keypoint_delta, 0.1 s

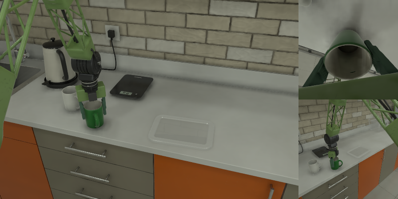R -246 679 980, 0 100 0, 94 0 34, 78. Base. Camera 728, -1 53 85, 100 2 0

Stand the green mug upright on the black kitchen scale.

R501492501509500504492500494
